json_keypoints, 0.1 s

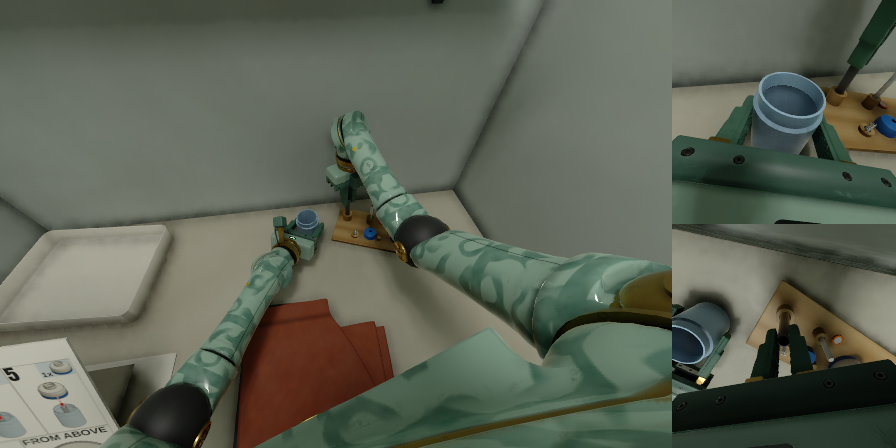R 581 -263 93, 0 0 -100, 15 -99 0, 13. L 579 -140 41, 70 -65 -30, -68 -74 0, 63. Base. Camera 126 -30 600, 58 -25 -77, -39 -92 0
{"right": {"points": [581.1, -262.3, 212.5, 578.6, -246.4, 92.5, 583.6, -279.0, 92.6]}, "left": {"points": [494.0, -62.8, 76.8, 550.6, -170.8, 41.4, 606.5, -109.8, 41.4]}, "base": [0.0, 0.0, 0.000]}

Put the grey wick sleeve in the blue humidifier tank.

{"right": {"points": [581.3, -262.6, 223.2, 579.8, -252.9, 103.2, 582.9, -272.7, 103.2]}, "left": {"points": [494.3, -62.9, 76.7, 554.1, -167.2, 41.1, 603.3, -113.6, 41.1]}, "base": [0.0, -0.1, -0.001]}
